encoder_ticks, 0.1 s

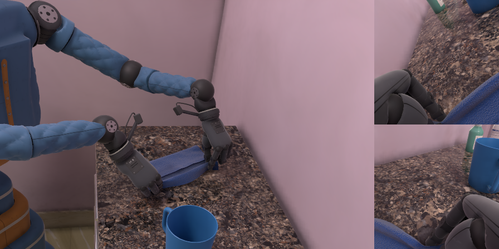R joints 82 -7 -95 67 -142 62 -62, 593 176 880, 9 50 -86, 95 -31 -8, 0, tips 18 33 124, 24 51 125, 6 44 72, -13 41 65. L joints 52 39 -28 73 55 -67 -10, 658 366 884, 2 -1 -100, -94 33 -2, 0, tips 16 -35 124, 24 -51 125, 6 -44 72, -13 -40 64. Torso joints 336. Camera 1075 -564 1618, -42 75 -51, 83 55 12
2981,1964,963,2805,434,2750,1344,0,18,33,124,24,51,125,6,44,72,-13,41,65,2645,2496,1726,2881,2675,1284,1936,0,16,-35,124,24,-51,125,6,-44,72,-13,-40,64,336

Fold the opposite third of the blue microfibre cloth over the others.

2989,1967,962,2821,426,2761,1354,0,18,44,121,23,39,120,6,44,69,-13,41,62,2649,2501,1728,2891,2676,1274,1941,0,18,-48,120,23,-37,120,6,-44,70,-13,-40,61,337
